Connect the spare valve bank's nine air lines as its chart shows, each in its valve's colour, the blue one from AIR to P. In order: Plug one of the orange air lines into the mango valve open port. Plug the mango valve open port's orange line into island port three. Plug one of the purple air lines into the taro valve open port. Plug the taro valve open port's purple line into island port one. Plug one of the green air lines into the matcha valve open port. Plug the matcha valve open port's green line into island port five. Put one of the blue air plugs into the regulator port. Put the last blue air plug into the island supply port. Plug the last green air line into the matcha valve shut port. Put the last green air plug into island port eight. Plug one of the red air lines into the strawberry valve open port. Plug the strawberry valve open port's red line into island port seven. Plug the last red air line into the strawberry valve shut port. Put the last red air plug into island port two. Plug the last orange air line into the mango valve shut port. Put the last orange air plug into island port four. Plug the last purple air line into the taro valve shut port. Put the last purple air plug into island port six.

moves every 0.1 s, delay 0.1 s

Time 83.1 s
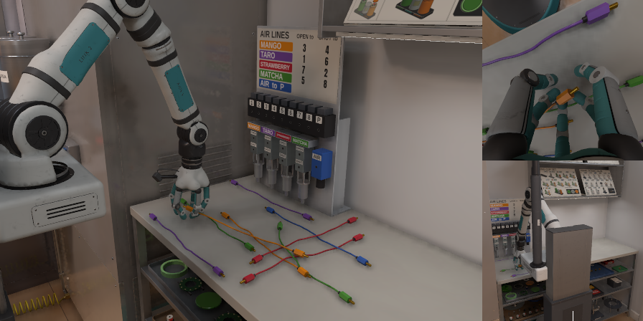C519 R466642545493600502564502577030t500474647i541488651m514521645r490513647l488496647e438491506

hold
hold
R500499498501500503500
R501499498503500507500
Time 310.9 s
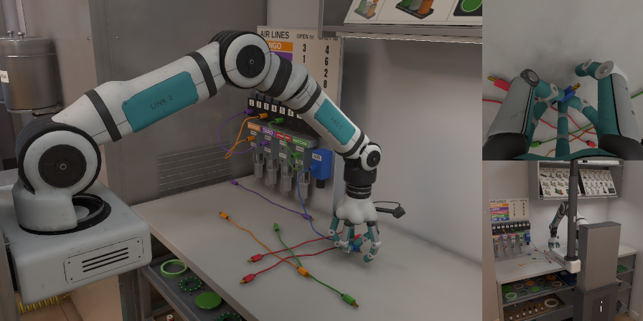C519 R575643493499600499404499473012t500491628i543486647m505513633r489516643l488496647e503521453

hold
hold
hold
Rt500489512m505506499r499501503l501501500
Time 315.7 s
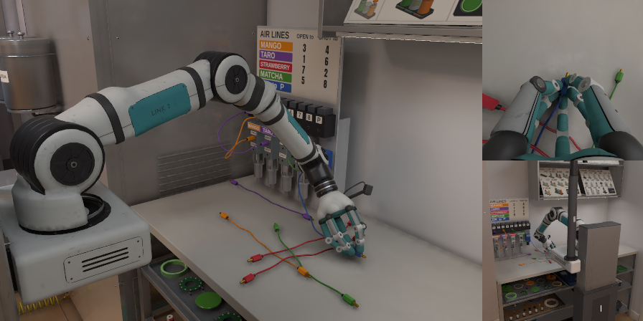C519 R575642493536575445408520467013t500487646i518494651m509511649r491513647l487496648e493532473

Ri495502498m491490493l502500498
R500499498t500496503i494502498l502499498
Rt500497502i493503498l505501496
R500499498t500499501i494503498l508503495
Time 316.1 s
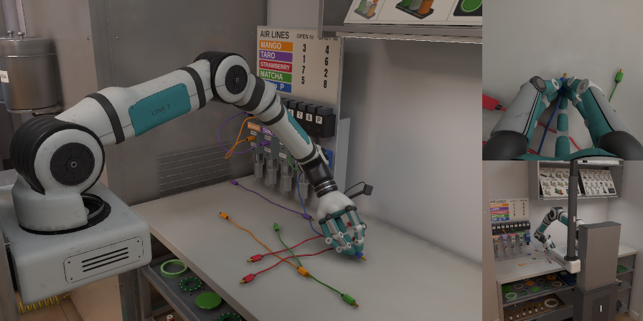C519 R575642493536575445408520467013t500484648i514496649m506509648r491513647l485494648e494532472

Rt500502499l512506494
hold
hold
Rt500508499i489503493m495492494r505493499l510505497
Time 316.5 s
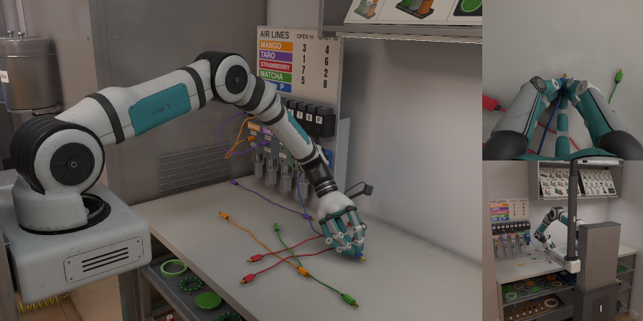C519 R575642493536575445408520467012t500485648i513497649m506509648r491513647l486494648e494532472

Ri488502493l509506497
Rt500511497i489502494r506492498l509507497
Rt500514495i494502497r507491496l512508494
Rt500517492i492502495r508489494l511506495
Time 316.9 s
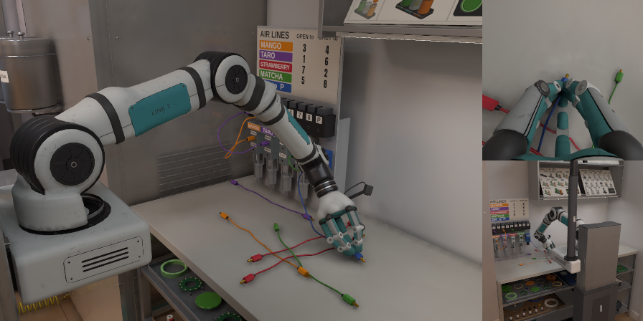C519 R575642493536575445408520467008t500489649i510497647m505509647r492512649l486496649e494532472

Rt500518490
hold
hold
hold
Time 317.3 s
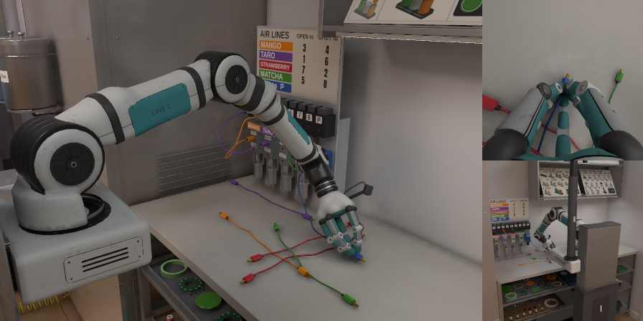C519 R575642493536575445408520467008t500491648i510499647m506511648r493513650l487498649e494532472

R492491497498497501500
R484482497497493501500
R477472499496489501500
R474467500496486501500
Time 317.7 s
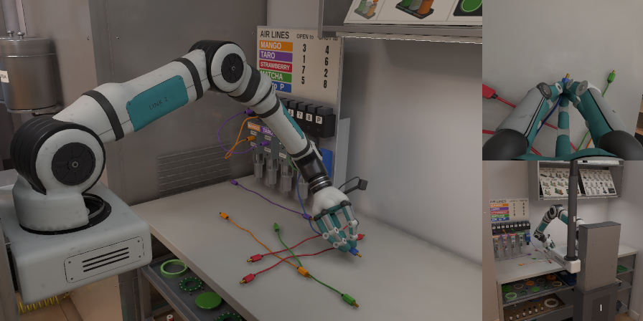C519 R571637492540574446410518459008t500491648i510499646m506511648r493513650l487498649e491526472

R477469505496484501500
R482474510496483500500
R486477514497482499500
R489478515498482499500
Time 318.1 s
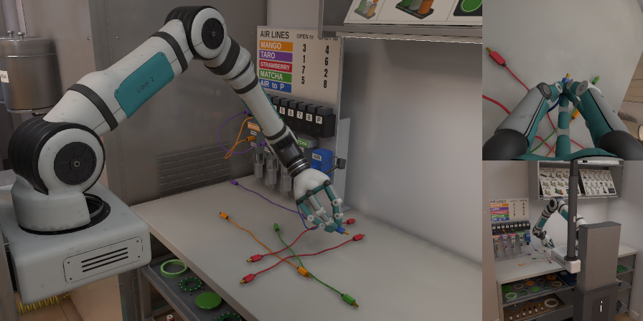C519 R562625496552571453424515437008t500491648i510499646m506511648r493513650l487498649e482510471

R489478515498483499500
R489479515499483499500
R489479516499482499500
R489479516499482498500
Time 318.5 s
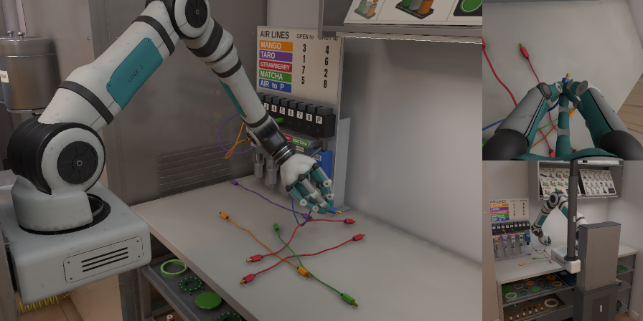C519 R558616504564569467443514419008t500491648i510499646m506511648r493513650l487498649e474500469

R489478517499483498500
R489478517499483498500
R489478517499482498500
R489477517499482498500
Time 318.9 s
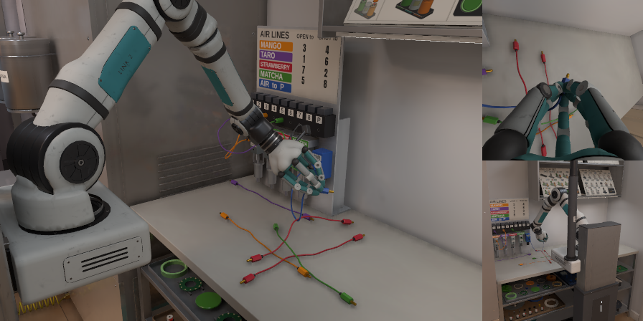C519 R553606513573566484468514406008t500491648i510499646m506511648r493513650l487498649e467492465

R489477517499482498500
R489477517499482498500
R489477518499482498500
R489476518499483497500
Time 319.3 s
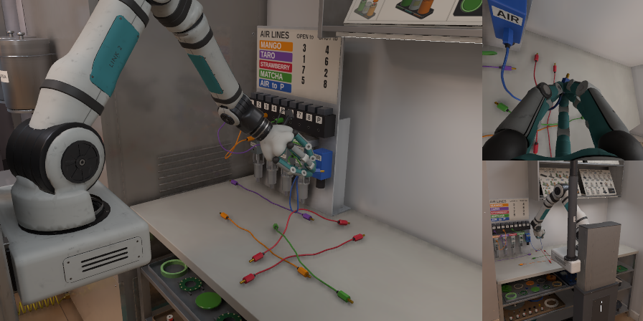C519 R548596521577564504495512401008t500491648i510499646m506511648r493513650l487498649e461485459

R489476518499483497500
R489476519499482497500
R489475520499482496500
R491475520498483496500
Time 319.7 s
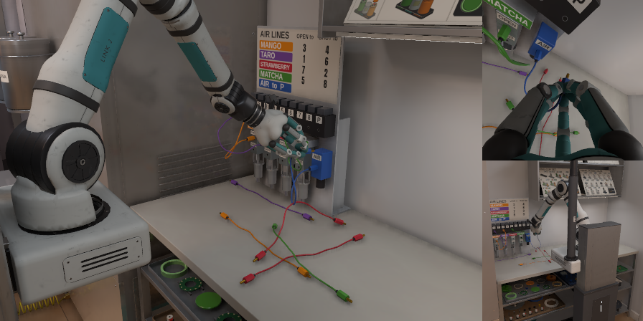C519 R543586531576560523522510403008t500491648i510499646m506511648r493513650l487498649e456480454

R496478521499486496500
R503482522500489496500
R510490518501494497500
R514496512
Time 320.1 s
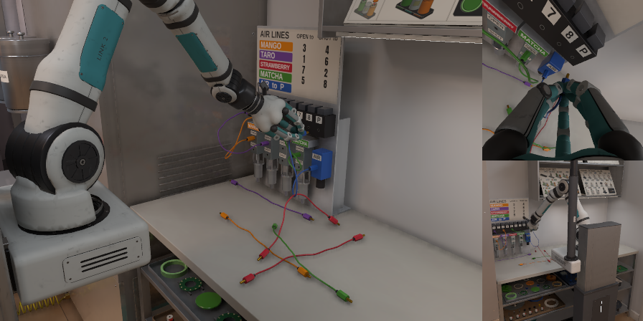C519 R543578541574556537541506409008t500491648i510499646m506511648r493513650l487498649e454478451

R510499505
R503499500
R500497498501500499500
R499498498
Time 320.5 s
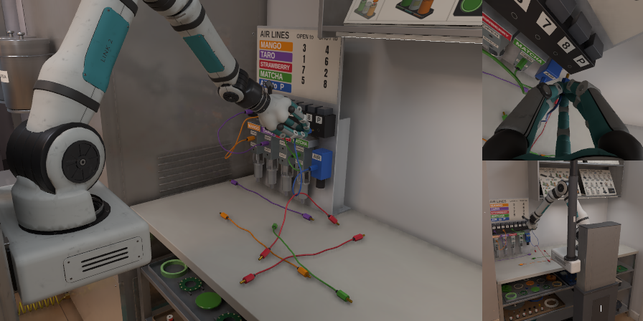C519 R546578544574555538541507409008t500491648i510499646m506511648r493513650l487498649e456480453

hold
R500499499
R503500501500500501500
R505500503499500502500
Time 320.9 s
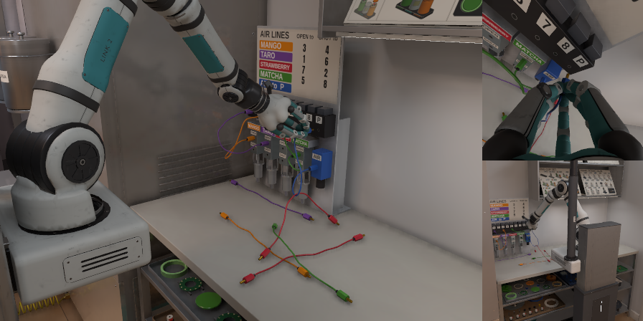C519 R546578544575555538541507409008t500491648i510499646m506511648r493513650l487498649e456480453

R506501504499500502500
R506501504499500502500
R505500502
R504499501
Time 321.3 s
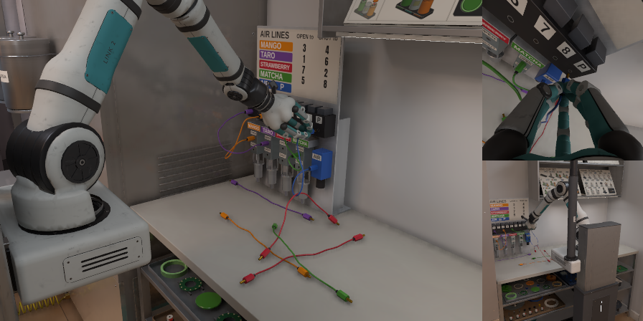C519 R549579546573558537541506409008t500491648i510499646m506511648r493513650l487498649e458481455

R503499501
R503499501
R504499501
R505498502
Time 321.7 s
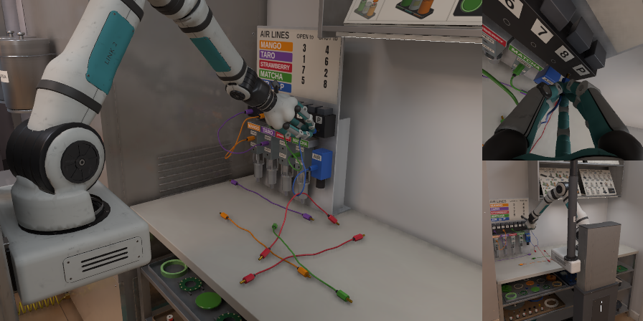C519 R551579548573558537541506409008t500492648i509499646m506511648r493513650l487498649e459482456

R504498501
hold
R501499500
hold
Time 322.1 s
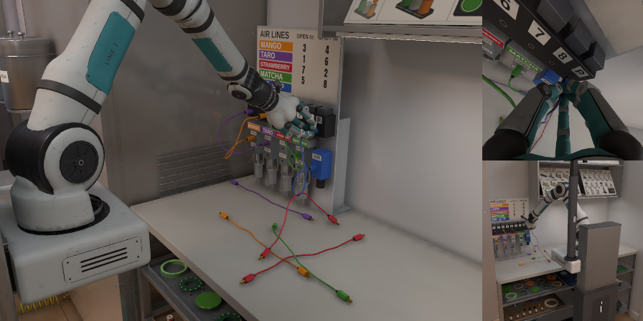C519 R552579548573558537541506409008t500492648i509499646m506511648r493513650l487498650e459483457

hold
hold
R504498502500500500500
R506498504499501501500
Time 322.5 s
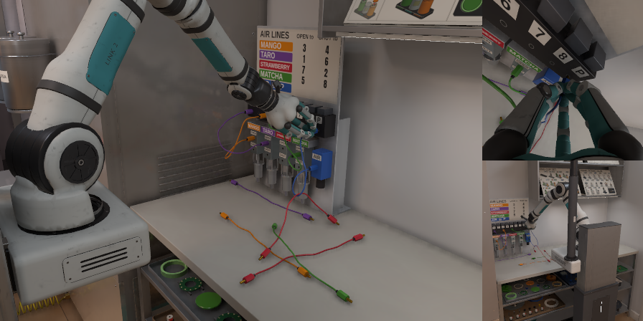C519 R552579548573558537541506409008t500492648i509499646m506511648r493513650l487498650e459483457

R507498504499501502500
R508497505499500502500t500500498
R510497506t500500496
R510498506499500501500t500501495
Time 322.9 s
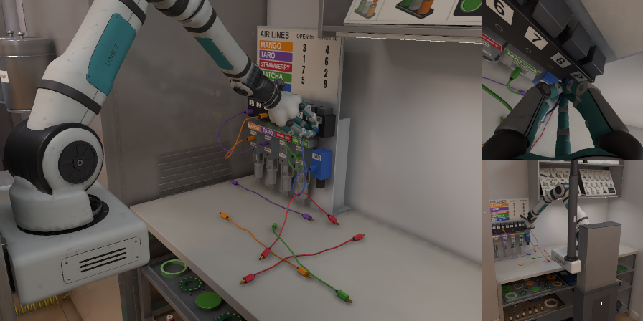C519 R553578549572561535540506408009t500490648i509499646m505511648r492513650l486498650e460484458

R508498505t500503498
R507498505t500503500
Rt500503501
hold
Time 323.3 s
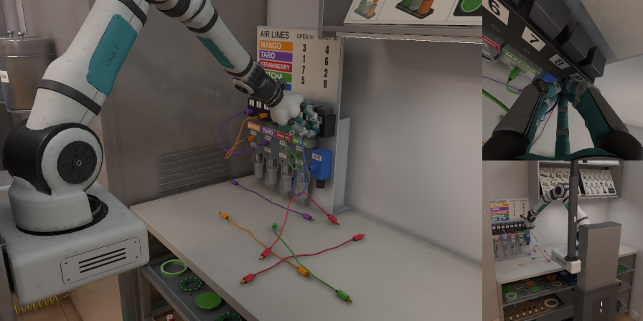C519 R554578549571562533539505408009t500489647i508498646m504510647r491512650l485497650e461485458

hold
R504498503
R501498500
R498499498
R495498497
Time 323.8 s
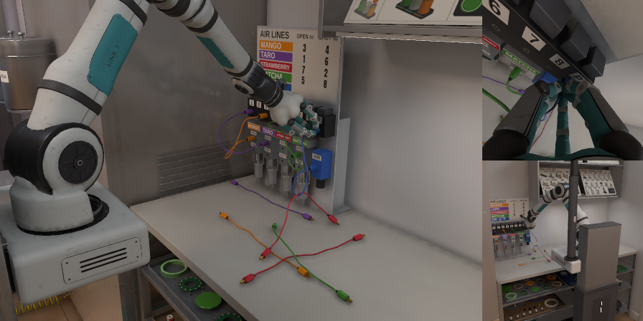C519 R554578549571562534539505408009t500489648i509498646m505510647r492512650l486497650e461484458

R496498497
Rt500507497
Rt500510495r506489494
Rt500512493m494491494
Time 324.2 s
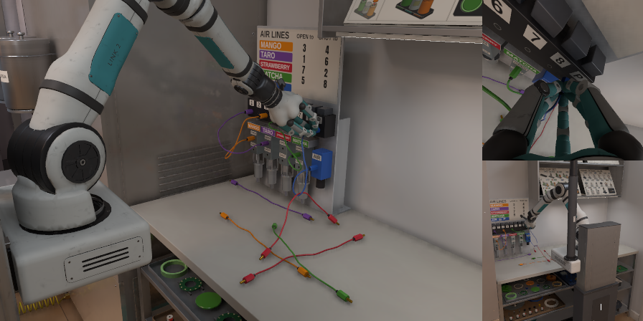C519 R553578549571561534539505408008t500489648i509497646m506510647r493512649l487496650e460483457

Rt500501496i508497501m504506500r497504500l493498500
Rt500489499m505507500r495507500l492497501
R497498497t500489499i508497500m505507500r494506500l492497500
Rt500488498i508497500m505507500r494506500l492497500
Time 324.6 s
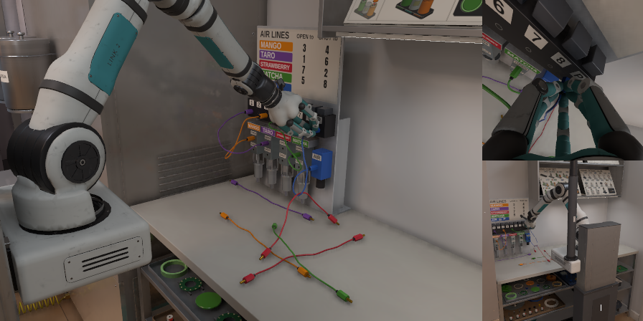C519 R553578549571561534540505408014t500487646i514496646m508513647r491515649l483495650e460483457

Rt500485500i508497500m505506500r494506500l492497500
Rt500483501i508497499m505506499r495506499l492497499
Rt500488501i508497499m506507499r495507499l492497499
Rt500495501i510497500m506508500r495507499l492497499
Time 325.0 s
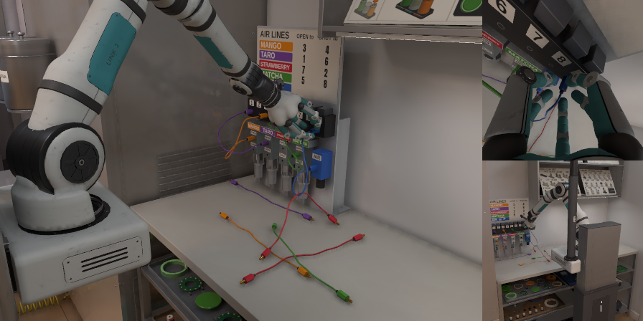C519 R552578549571561534540505408040t500468646i523493646m514520647r485522649l474492649e460483457

Ri510497501m506507501r495506499l493498498
hold
Rr498502499
hold
